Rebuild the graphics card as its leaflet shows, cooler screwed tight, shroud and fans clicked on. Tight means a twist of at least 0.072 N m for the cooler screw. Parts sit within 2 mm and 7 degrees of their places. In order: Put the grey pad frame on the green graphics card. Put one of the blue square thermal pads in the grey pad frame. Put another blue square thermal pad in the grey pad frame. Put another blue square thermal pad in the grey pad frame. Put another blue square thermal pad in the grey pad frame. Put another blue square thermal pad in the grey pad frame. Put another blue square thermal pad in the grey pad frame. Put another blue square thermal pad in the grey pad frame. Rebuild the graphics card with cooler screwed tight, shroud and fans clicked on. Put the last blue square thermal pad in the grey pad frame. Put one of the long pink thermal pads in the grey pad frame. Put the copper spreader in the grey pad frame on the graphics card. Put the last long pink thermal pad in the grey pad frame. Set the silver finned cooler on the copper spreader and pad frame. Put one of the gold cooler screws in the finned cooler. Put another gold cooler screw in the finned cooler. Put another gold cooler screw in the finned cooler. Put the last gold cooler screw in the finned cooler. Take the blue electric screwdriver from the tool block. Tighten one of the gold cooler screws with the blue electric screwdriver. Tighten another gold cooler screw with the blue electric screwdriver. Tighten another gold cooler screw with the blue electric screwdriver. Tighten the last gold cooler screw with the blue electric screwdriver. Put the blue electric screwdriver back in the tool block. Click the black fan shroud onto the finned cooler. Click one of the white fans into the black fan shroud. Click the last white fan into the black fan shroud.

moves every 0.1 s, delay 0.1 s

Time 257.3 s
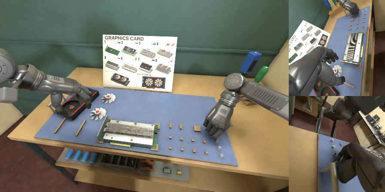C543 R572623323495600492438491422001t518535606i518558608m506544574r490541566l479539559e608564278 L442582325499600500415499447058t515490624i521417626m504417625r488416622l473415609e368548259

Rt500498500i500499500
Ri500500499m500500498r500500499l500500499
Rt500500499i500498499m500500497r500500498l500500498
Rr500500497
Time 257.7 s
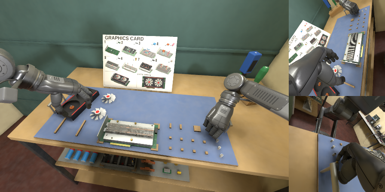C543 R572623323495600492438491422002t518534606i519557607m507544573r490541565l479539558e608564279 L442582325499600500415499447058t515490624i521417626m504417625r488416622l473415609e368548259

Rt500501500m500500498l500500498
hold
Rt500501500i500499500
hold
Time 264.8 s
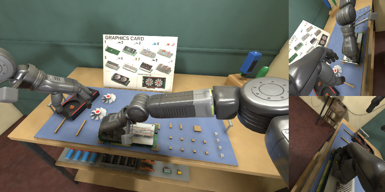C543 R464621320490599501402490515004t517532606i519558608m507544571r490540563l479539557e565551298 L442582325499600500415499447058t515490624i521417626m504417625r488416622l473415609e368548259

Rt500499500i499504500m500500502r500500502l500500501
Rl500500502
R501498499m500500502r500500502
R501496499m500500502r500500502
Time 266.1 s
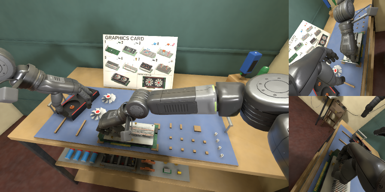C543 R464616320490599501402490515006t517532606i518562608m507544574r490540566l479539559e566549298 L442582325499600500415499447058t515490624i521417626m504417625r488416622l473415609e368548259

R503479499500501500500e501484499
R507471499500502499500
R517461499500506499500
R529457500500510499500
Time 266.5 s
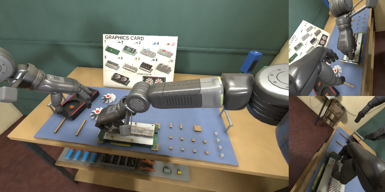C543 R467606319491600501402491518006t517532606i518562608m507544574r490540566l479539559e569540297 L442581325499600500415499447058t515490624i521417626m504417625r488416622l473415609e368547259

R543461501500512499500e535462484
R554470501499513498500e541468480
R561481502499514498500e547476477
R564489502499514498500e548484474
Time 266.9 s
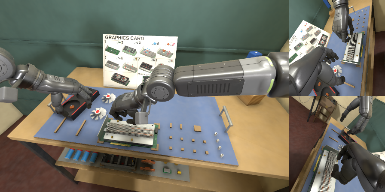C543 R486594321493600502407492535006t517532606i518562608m507544574r490540566l479539559e585528289 L442582326499600500415499447058t515490624i521417626m504417625r488416622l473415609e368548259

R566496503499514498500e547490472
R565497503499513498500e544495471
R565500503498513498500e543499469
R565499503498514498500e541501467
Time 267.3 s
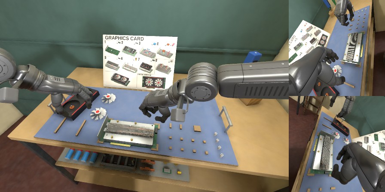C543 R512593323495600502415495552006t517532606i518562608m507544574r490540566l479539559e604525277 L442581325499600500415499447058t515490624i521417626m504417625r488416622l473415609e368548259

R565499503499514498500e538502465
R564500502499513498500e536505464
R561500502499512498500e530508467
R554501502499511499500e526508469
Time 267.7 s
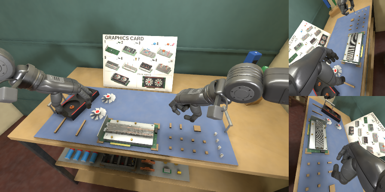C543 R539593325498600501427498569006t517532606i518562608m507544574r490540566l479539559e618527263 L442581326499600500415499447058t515490624i521417626m504417625r488416622l473415609e368548259

R541506501499509499500
R526510500499507499500
R512509500
R504503500
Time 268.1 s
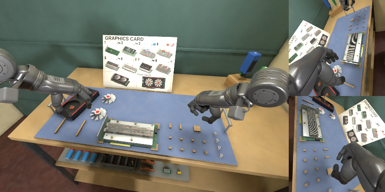C543 R549596325498600500433499574006t517532606i518562608m507544574r490540566l479539559e623530257 L442582326499600500415499447058t515490624i521417626m504417625r488416622l473415609e368548259

hold
hold
B500500501
B501497509
B504493523
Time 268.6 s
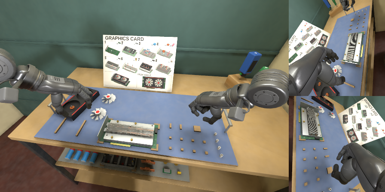C543 R549597325499600500433499574006t517532606i518562608m507544574r490540566l479539559e624530257 L442582326499600500415499447058t515490624i521417626m504417625r488416622l473415609e368548259

B507489540
B509485553
B511482563
B512480568
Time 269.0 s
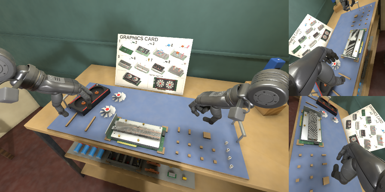C543 R549597325499600500433499574006t517532606i518562608m507544574r490540566l479539559e624530257 L442582326499600500415499447058t515490624i521417626m504417625r488416622l473415609e368548260

B513480570
B512481566
B510484557
B508487547
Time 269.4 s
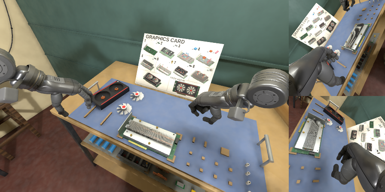C543 R549597325499600500433499574006t517532606i518562608m507544574r490540566l479539559e623530257 L442582326499600500415499447058t515490624i521417626m504417625r488416622l473415609e367548259

B506491532
B503495515
hold
hold
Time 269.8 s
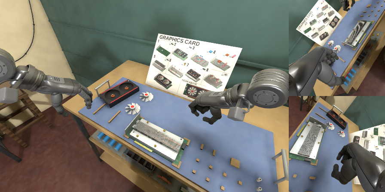C543 R549597325499600500433499574006t517532606i518562608m507544574r490540566l479539559e623530257 L442582325499600500415499447058t515490624i521417626m504417625r488416622l473415609e367548259

hold
hold
hold
hold
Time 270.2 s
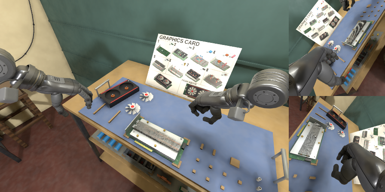C543 R549597325499600500433499574006t517532606i518562608m507544574r490540566l479539559e623530257 L442582326499600500415499447058t515490624i521417626m504417625r488416622l473415609e368548259

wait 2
Rt500498503i499503504m499500502
Rt501489513i498514514m499502517r500498509l500500502
Rt501472518i499529517m498521540r498507535l502496519
Rt499465514i501535511m498544547r495538553l498516543
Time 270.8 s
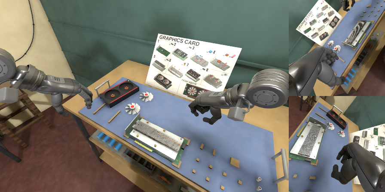C543 R549597325499600500433499574026t518520619i516577622m505546594r491538579l480537564e623530257 L442582326499600500415499447058t515490624i521417626m504417625r488416622l473415609e368548259

Rt499470505i502527503m498554533r496562544l493551544
Rt497483499i504514499m500539511r497553521l491561525
Rt498491498i504505499m500524500r502529503l495548500
Rr502514498l500519494
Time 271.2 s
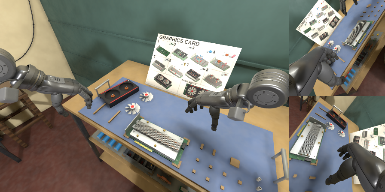C543 R549597325499600500433499574095t516491624i519604625m504598626r486597624l472590609e623530257 L442582326499600500415499447058t515490624i521417626m504417625r488416622l473415609e368548259

Rl501508496
Rt500502501i500498501m500498500r501503498l500498501
R501492499t500507501i500493501m500491500r500493499l499493503
R501482499t500511501i500489501m500487500r500489500l500490504
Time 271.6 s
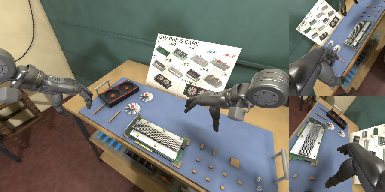C543 R549596325499600500433499574096t515490624i521602625m504602625r488604622l472597606e623530257 L442582326499600500415499447058t515490624i521417626m504417625r488416622l473415609e368548259

R504469500500504500500t500514501i500487500m500488500r500488500l500492503
R508460500500508500500i500489499m500489500r500488500
R518452500500516500500i500496500m500495500r500495500e502481482
R527449500500523500500t500503498i500497500m500496500r500495500e503478476
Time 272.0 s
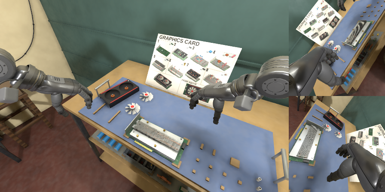C543 R551584326499600500438499579070t515504626i521588625m504589625r488590621l472589609e624525252 L442582326499600500415499447058t515490624i521417626m504417625r488416622l473415609e368548259

R539452501500527500500t500497499i500497500
R547460501500528500500t500499500i500499500m500499500r500499500
R555469503500528500500t500502500i500499500r500499500
R557478504500528500500t500504500e507499478
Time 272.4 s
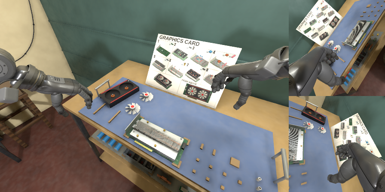C543 R567567327498600501471499596069t515503624i521587625m504587625r488587622l472589609e627521242 L442582326499600500415499447058t515490624i521417626m504417625r488416622l473415609e368548259

R560486504500528499500m500499500e507503482
R562491504499528499500i500499500e508510487
R563495504499528499500i500500501
R564499504500528499500i500501500
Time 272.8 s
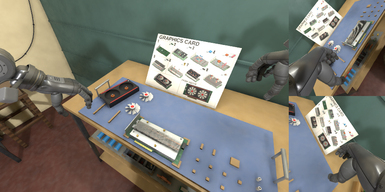C543 R590561329498600501509499600064t515507624i521586625m504586625r488587622l472589609e630524236 L442582326499600500415499447058t515490624i521417626m504417625r488416622l473415609e368548259

R563500504500528499500i500501500
R563500505500528499500
R562500505500528499500
R563500504500528499500i500499500
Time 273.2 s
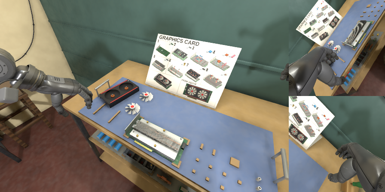C543 R618561332499600501550499587065t515507624i521587625m504586625r488587622l472589609e631527235 L442582326499600500415499447058t515490624i521417626m504417625r488416622l473415609e368548259

R563500503500528499500
R563499503500528499500
R562500503500528499500
R561500503500528499500
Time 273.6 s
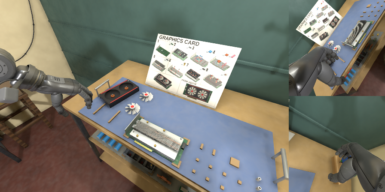C543 R644561333499600502579500562064t515507624i521586625m504586625r488587622l472589609e630527239 L442582326499600500415499447058t515490624i521417626m504417625r488416622l473415609e367548259

R562500502499528499500e489492525
R561499503499528499500
R556500504500525499500
R547505504500521499500
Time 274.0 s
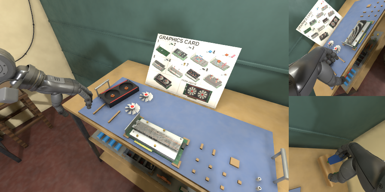C543 R665561334499600500595500532064t515507624i521586625m504586625r488587622l472589609e625525250 L442582326499600500415499447058t515490624i521417626m504417625r488416622l473415609e367548259

R532509503500515499500
R515513501500509498500
R504511500
hold
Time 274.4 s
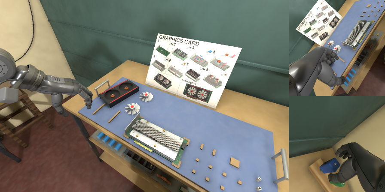C543 R677566335500600501599500514064t515507624i521586625m504586625r488587622l472589609e622528257 L442582325499600500415499447058t515490624i521417626m504417625r488416622l473415609e367548259

hold
hold
hold
hold
hold
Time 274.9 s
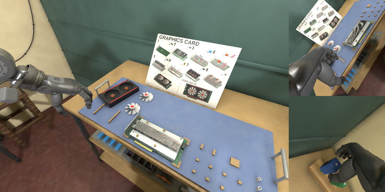C543 R677566335501600500599499514064t515507624i521586625m504586625r488587622l472589609e622528257 L442582326499600500415499447058t515490624i521417626m504417625r488416622l473415609e367548259

R499498500
hold
hold
R499499499
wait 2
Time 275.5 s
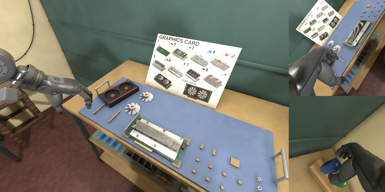C543 R677566335501600501599499514064t515507624i521586625m504586625r488587622l472589609e622528257 L442582326499600500415499447058t515490624i521417626m504417625r488416622l473415609e367548259

R499497498500496500500
R499496498500491500500
R500496498500484500500
R500497498501478500500
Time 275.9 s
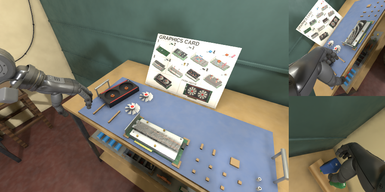C543 R676565335501600500597499525064t515507624i521586625m504586625r488587622l472589609e624528254 L442582326499600500415499447058t515490624i521417626m504417625r488416622l473415609e367548259

R500497497501472500500
R500497497500469500500
R500497497500466500500
R500498497500465501500
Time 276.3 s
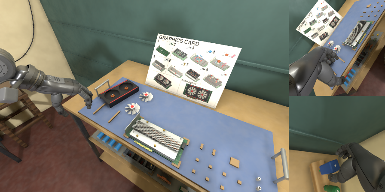C543 R676565335500600501578499562064t515507624i521586625m504586625r488587622l472589609e629531246 L442582326499600500415499447058t515490624i521417626m504417625r488416622l473415609e367548259

R501498496501465500500
R501498496501466500500
R501499495500468500500
R500499497500472500500
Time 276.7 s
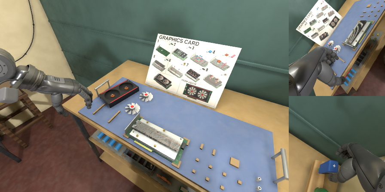C543 R676565333499600501538499592064t515507624i521586625m504586625r488587622l472589609e630535244 L442582326499600500415499447058t515490624i521417626m504417625r488416622l473415609e367548259

R500501498500480500500
R500504498500488500500
R499503498500494500500
hold
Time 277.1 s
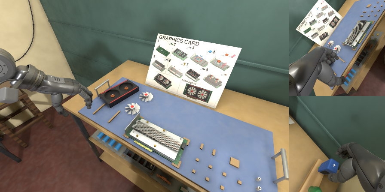C543 R676566332499600501523499597064t515507624i521586625m504586625r488587622l472589609e630536247 L442582326499600500415499447058t515490624i521417626m504417625r488416622l473415609e367548259

hold
hold
R500512499
R500526499
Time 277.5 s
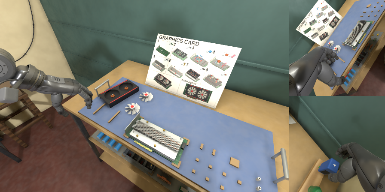C543 R676569332499600501523499597064t515507624i521586625m504586625r488587622l472589609e630537247 L442582326499600500415499447058t515490624i521417626m504417625r488416622l473415609e368548259

R501534498500501500500e508513488
R500532498e506510489
R500526498
R499520499
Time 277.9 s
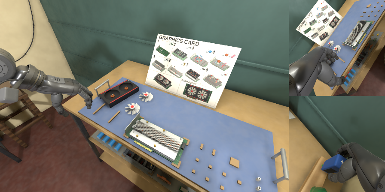C543 R676582332499600501524499597064t515507624i521586625m504586625r488587622l472589609e632541243 L442582326499600500415499447058t515490624i521417626m504417625r488416622l473415609e367548259

R499514500
R499509500
R500506499
R500503499
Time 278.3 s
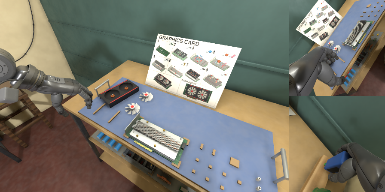C543 R676586332499600501524499597064t515507624i521586625m504586625r488587622l472589609e633543243 L442582326499600500415499447058t515490624i521417626m504417625r488416622l473415609e367548259

hold
hold
hold
Rt500505500i500495500m500495500r500495500l500495500
hold
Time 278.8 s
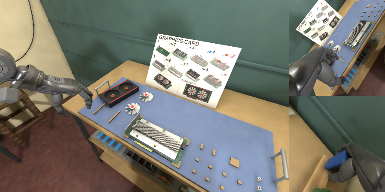C543 R676586332499600501524499597059t515509624i521583625m504584625r488584622l472585610e633543243 L442582326499600500415499447058t515490624i521417626m504417625r488416622l473415609e367548259

Rt500505500i500495500m500495500r500495500l500496500
Rt500505500i500495500m500495500r500495500l500496500
Ri500495500m500495500r500495500l500496500
Rt500504500i500495500m500495500r500495500l500496500
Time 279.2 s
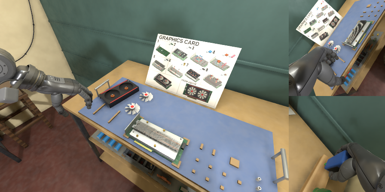C543 R676586332499600501524499597049t515514624i521578626m504578625r488579622l472581609e633543243 L442582326499600500415499447058t515490624i521417626m504417625r488416622l473415609e367548259

Rt500504500i500495500m500495500r500495500l500496500
Rt499504500i500495500m500495500r500495500l500496500
Rt499504500i500495500m500495500r500495500l500496500
Rt500504500i500499500m500498500r500495500l500496500
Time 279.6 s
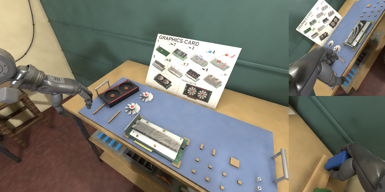C543 R676586332499600501524499597040t515518624i521573626m504573625r488573622l472576609e633543243 L442582326499600500415499447058t515490624i521417626m504417625r488416622l473415609e367548259

Rt501506499i500497499r500495500l500493500
Rt502520496i500490498m500495499
Rt503532490i500482495m500491497
Rt503535488i499480494m500490496r500495499
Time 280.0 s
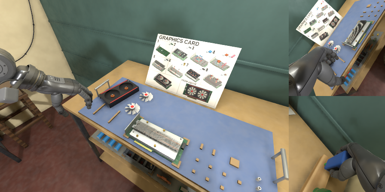C543 R676586332499600501524499597037t516521624i521572625m504573625r488569622l472569609e633543243 L442582326499600500415499447058t515490624i521417626m504417625r488416622l473415609e367548259

Rt503536488i499478494m500488496r500494498l500499500
Rl500498500
Rt502535488
hold
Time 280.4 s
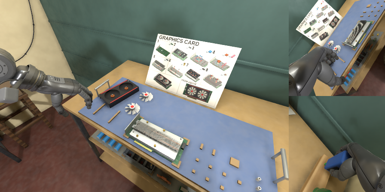C543 R676586332499600501524499597036t516521624i521572625m503572625r487568621l472567609e633543243 L442582326499600500415499447058t515490624i521417626m504417625r488416622l473415609e367548259

R499497499
R499494499
R499488499
R499481500
R499475499
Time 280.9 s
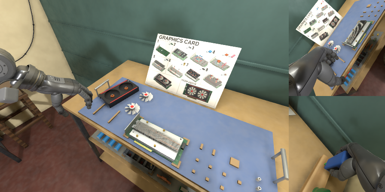C543 R676583332499600501524499597036t516521624i521572625m503572625r487568621l472567609e632542243 L442582326499600500415499447058t515490624i521417626m504417625r488416622l473415609e367548259

R499468499
R499464499
R499461499
R499463499500500499500
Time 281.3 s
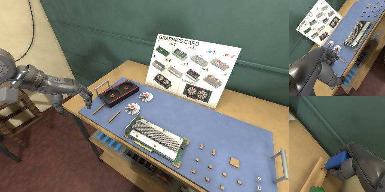C543 R677569332499600501524499597036t516521624i521571625m503572625r487568621l472567609e631538246 L442582326499600500415499447058t515490624i521417626m504417625r488416622l473415609e367548259

R498466499t501536487m501489497r501496499
R498474499
hold
hold
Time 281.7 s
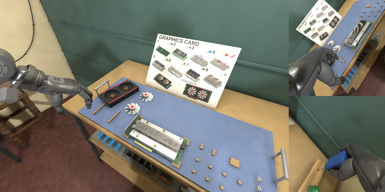C543 R676561332500600501524499597036t516521624i521572625m504572625r488568621l472567609e629534249 L442582326499600500415499447058t515490624i521417626m504417625r488416622l473415609e367548259

R499498499
hold
R498496499
R498492499
R497486499
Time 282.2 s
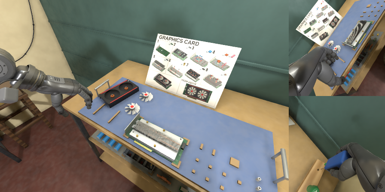C543 R676561332500600501524499597036t516521624i521572625m504572625r488568621l472567609e628534249 L442582326499600500415499447058t515490624i521417626m504417625r488416622l473415609e367548259

R489480499500499500500e498490499
R478477499500497500500e501490489
R464483495500496500500e509497473
R454491490500496500500e513505462
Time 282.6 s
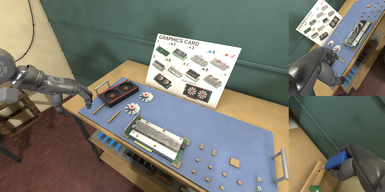C543 R667554331500600501520499598036t515521624i521572625m504572625r488568621l472567609e629531244 L442582326499600500415499447058t515490624i521417626m504417625r488416622l473415609e367548259

R445497487500495500500e514510463
R440498486500495501500e511511469
R438498487500494501500e507508474
R437498487500494501500
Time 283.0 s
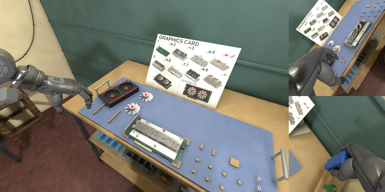C543 R644554326500600501513499599036t515521624i521572625m504572625r488568621l472567609e634535231 L442582326499600500415499447058t515490624i521417626m504417625r488416622l473415609e367548259

R438498488500494500500
R438497489499495500500t500535487
R438498490499495501500
R438497491500494501500
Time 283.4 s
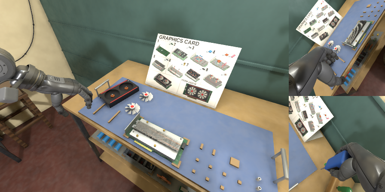C543 R623554322500600501507499600036t515521624i521571625m504572625r488568621l472567609e635536227 L442582326499600500415499447058t515490624i521417626m504417625r488416622l473415609e367548259

R437498493500494501500e498493504
R437498494499494501500e496488509
R437498496499494500500e495486513
R437498497500494500500e493484517
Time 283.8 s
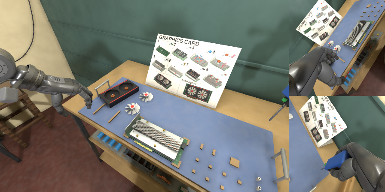C543 R598554320499600500499500600036t514521624i521571625m504572625r488568621l472567609e634533230 L442582326499600500415499447058t515490624i521417626m504417625r488416622l473415609e367548259

R438498499500495501500e491483521
R439498500500495501500e488480524
R438498502499494501500e485478528
R438497504500494500500e480474531
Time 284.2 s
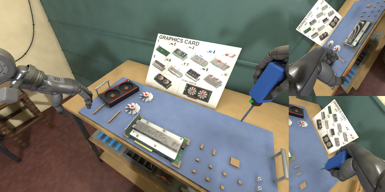C543 R574554320499600500491500600036t514521624i521571625m504572625r488568621l472567609e629525240 L442582326499600500415499447058t515490624i521417626m504417625r488416622l473415609e368548259

R438497507500494500500t503535488m500488496
R439498511500495500500
R442499516500495501500
R444499520500494501500e465482539
